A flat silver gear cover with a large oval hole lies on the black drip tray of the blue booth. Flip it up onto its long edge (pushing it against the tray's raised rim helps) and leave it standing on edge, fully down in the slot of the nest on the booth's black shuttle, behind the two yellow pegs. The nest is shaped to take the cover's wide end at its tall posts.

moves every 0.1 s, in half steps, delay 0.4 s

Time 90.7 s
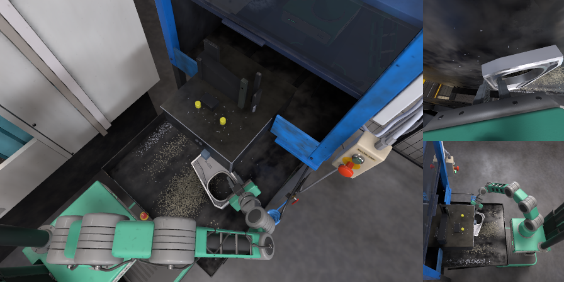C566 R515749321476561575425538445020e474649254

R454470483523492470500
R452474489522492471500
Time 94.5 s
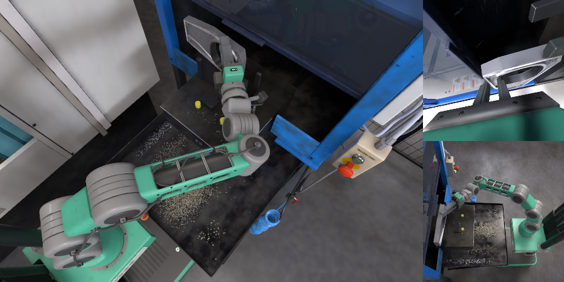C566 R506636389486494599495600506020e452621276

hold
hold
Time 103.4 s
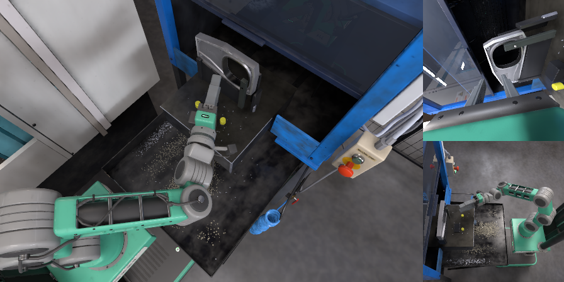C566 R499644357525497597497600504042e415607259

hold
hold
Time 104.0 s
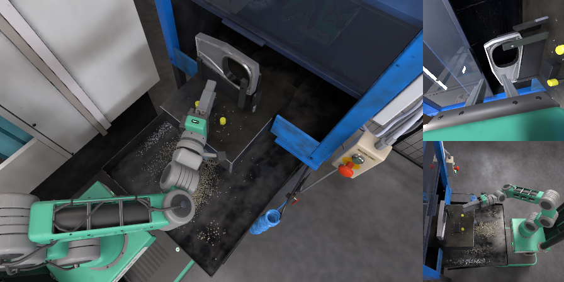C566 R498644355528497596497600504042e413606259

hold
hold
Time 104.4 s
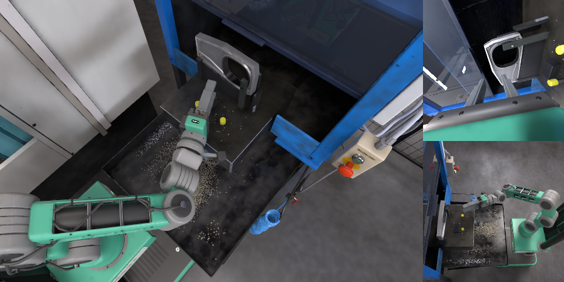C566 R498644355528497596497600504042e413606259

hold
hold
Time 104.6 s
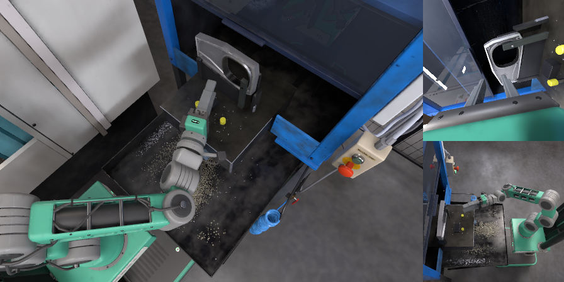C566 R498644355528497596497600504042e413606259

done
